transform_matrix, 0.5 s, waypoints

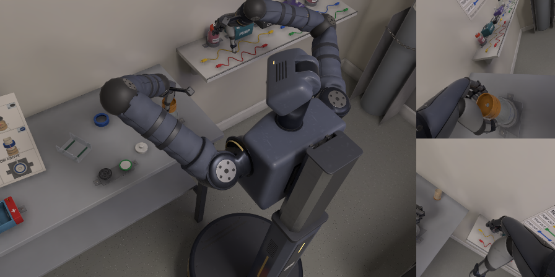R 511 -131 1133, 0 0 -100, 100 0 0, 96, tips 15 -12 123, 21 106 124, 4 106 125, -13 107 122, -28 104 102. L 501 111 942, 0 0 -100, -73 69 0, 60, tips 15 -10 124, 21 -84 126, 4 -84 125, -12 -84 122, -27 -86 109. Base. Camera -382 665 2063, 47 -41 -78, -58 -81 8
right matrix: -0.001 1.000 -0.001 0.511 1.000 0.001 0.000 -0.131 0.000 -0.001 -1.000 1.133; gripper: 0.096; thumb: 0.015 -0.012 0.123; index: 0.021 0.106 0.124; middle: 0.004 0.106 0.125; ring: -0.013 0.107 0.122; little: -0.028 0.104 0.102
left matrix: -0.687 -0.727 0.002 0.501 -0.727 0.687 0.002 0.111 -0.003 0.000 -1.000 0.942; gripper: 0.060; thumb: 0.015 -0.010 0.124; index: 0.021 -0.084 0.126; middle: 0.004 -0.084 0.125; ring: -0.012 -0.084 0.122; little: -0.027 -0.086 0.109
base: 0.000 0.000 0.000

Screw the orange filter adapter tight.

right matrix: 0.000 1.000 -0.005 0.511 1.000 0.000 0.002 -0.130 0.002 -0.005 -1.000 1.132
left matrix: -0.308 -0.951 -0.001 0.501 -0.951 0.308 0.000 0.110 0.000 0.001 -1.000 0.942; gripper: 0.059; index: 0.020 -0.084 0.126
